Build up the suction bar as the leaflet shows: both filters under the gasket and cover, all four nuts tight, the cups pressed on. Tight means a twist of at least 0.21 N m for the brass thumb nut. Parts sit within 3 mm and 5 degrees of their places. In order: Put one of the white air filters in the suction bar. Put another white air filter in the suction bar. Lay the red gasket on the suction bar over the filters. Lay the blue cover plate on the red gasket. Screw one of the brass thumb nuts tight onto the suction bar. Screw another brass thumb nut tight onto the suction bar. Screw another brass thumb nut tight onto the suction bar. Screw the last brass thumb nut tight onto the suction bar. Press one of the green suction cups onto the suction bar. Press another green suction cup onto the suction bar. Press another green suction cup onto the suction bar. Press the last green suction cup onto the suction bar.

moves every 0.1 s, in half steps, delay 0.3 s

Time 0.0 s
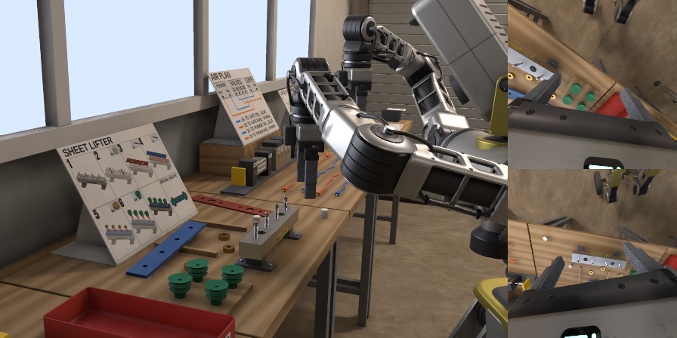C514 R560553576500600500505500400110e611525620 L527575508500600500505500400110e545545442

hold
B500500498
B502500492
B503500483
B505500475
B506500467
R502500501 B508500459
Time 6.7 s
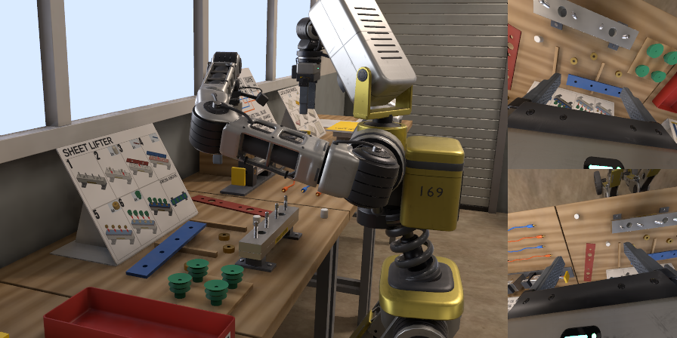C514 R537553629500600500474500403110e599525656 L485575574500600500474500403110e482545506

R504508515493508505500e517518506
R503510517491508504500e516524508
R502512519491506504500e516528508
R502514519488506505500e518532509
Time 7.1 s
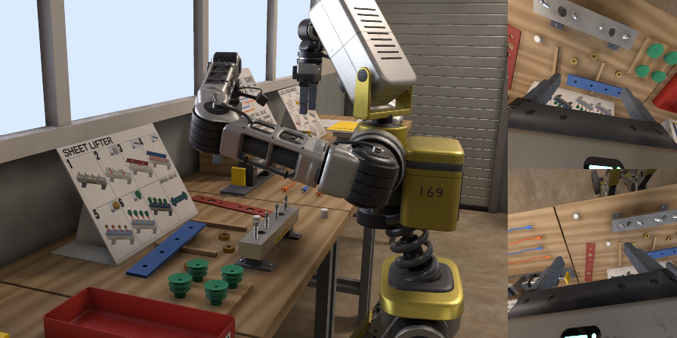C514 R538554631498600497472496404110e601528657 L484575574500600500474500403110e482545506

R502518519486508506500e517536511
R499522520486506506500e513540513
R496524518486504506500e509544513
R492526512486504506500e503546513
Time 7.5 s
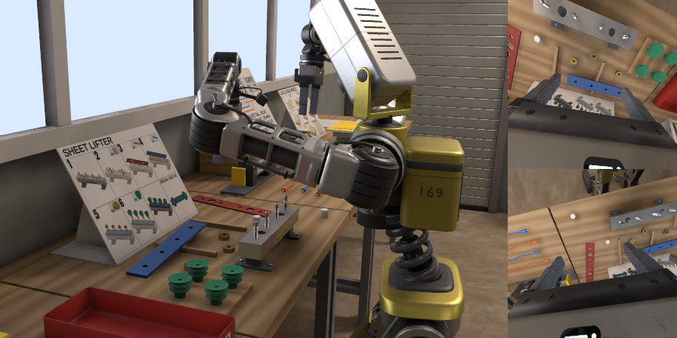C514 R538556635494599491467489406110e604534659 L484575574500600500474500403110e483545506

R487528509484502505500e497548514
R484530505484500505500
R479532501484498505500e487546513
R474530494487494504500e479546514
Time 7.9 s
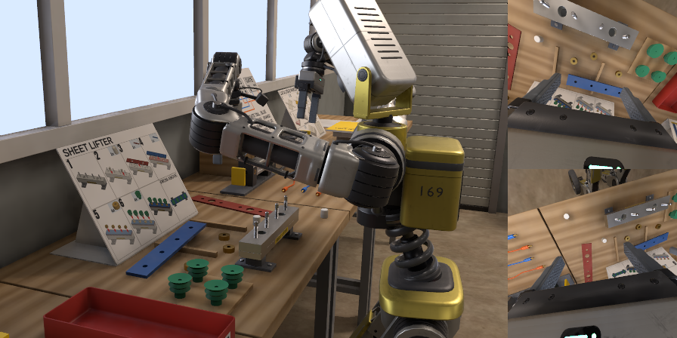C514 R538562639488597478464475410110e606544662 L484575574500600500474500403110e482545506

R470530489487492504500e470542516
R466528483489490504500e464538513
R464526478492488503500e458530513
R462524472495486502500e450528511
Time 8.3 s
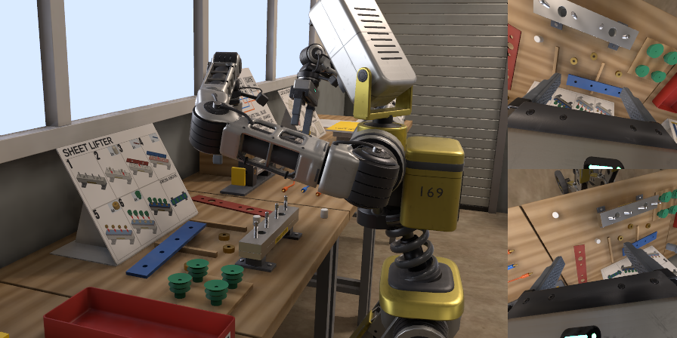C514 R533569639485593466467463413110e603554665 L485575574500600500474500403110e483545506

R461520471497484501500e449516508 Le500498500
R461518467500482500500e448504505 Le501500498
R458514463504482500500e442496504 Le502500501
R459512462507482499500e441488502
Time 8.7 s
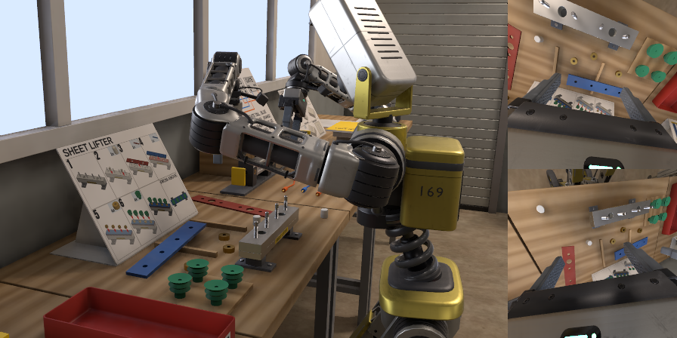C514 R525575634486590458476456413110e594562668 L485575574500600500474500403110e482545506

R465510467509482500500e446482500 Le500496500
R470510471512484499500e453476496
R472506475516486499500e455472496
R475504479516488499500e462464492
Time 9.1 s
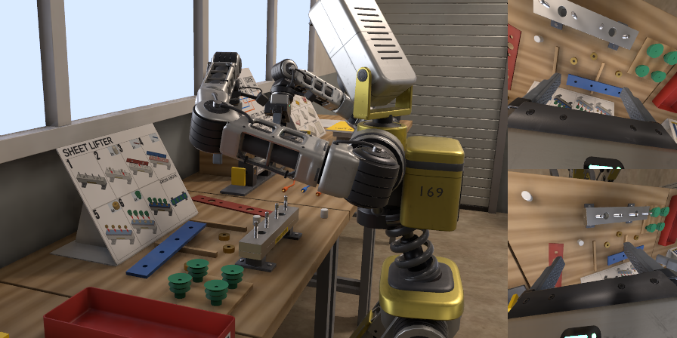C514 R516578627492591459487458410110e582562669 L484575574500600500474500403110e483544506

R479504483518490500500e467464490
R482502491518492500500e471464490
R485502495519492498500e474460489
R486502497519494498500e479460487
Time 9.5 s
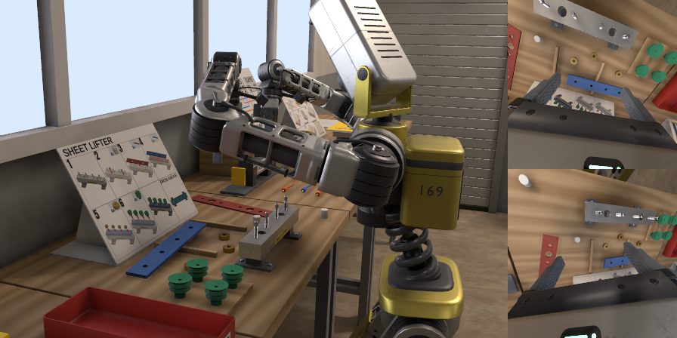C514 R510580621497595469498469405110e571555668 L484575574500600500474500403110e483544506

R488500501518496500500e484464487
R491498504517498502500e490466488
R493496505515498501500e492468489
R495496506513498500500e492472489
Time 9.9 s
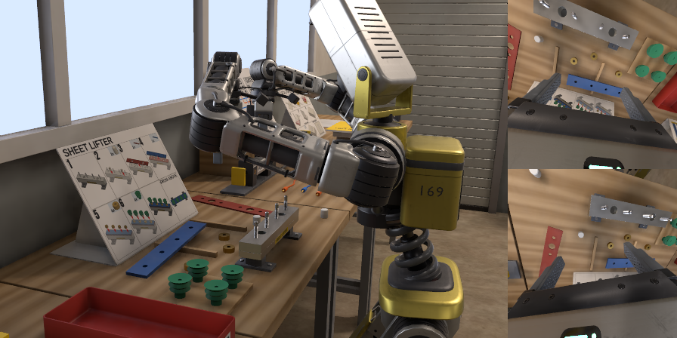C514 R506580620500598483503483402110e566546665 L484575574500600500474500403110e483544506

R495498506512500499500e496476491
R496498507509500500500e497482492
R497498505506500501500e499488493
R499498502504500500500e500492496
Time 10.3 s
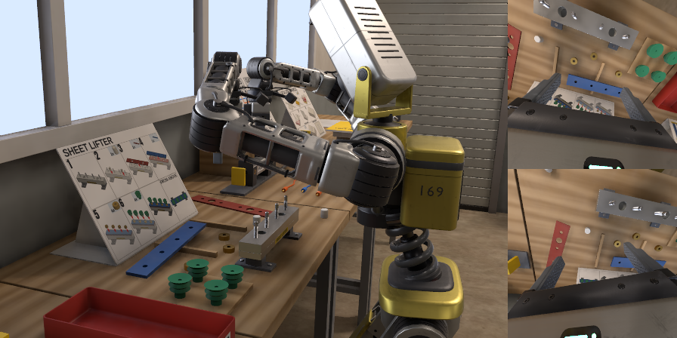C514 R505579621500600493505493400110e564539663 L485575574500600500474500403110e483544506

hold
hold
hold
R500524500500500500460 L492500480e495494479
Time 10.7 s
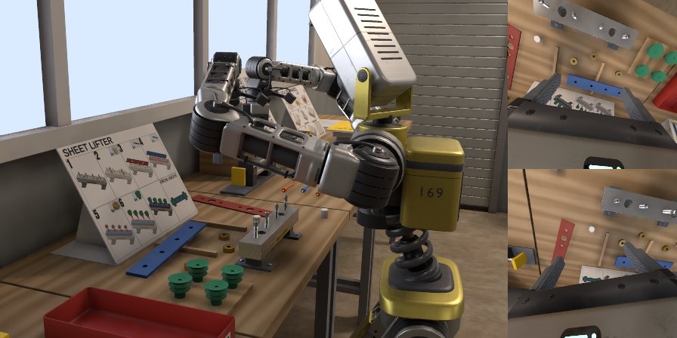C514 R504579622500600500505500400110e563536661 L485575574500600500474500403110e483545506

R499550502500500500460 L483500458e493484452
R499582502500500500460 L470500431e496472422
R498606499500500500474 L459502408e504464399
R498620499 L453500392e510466386
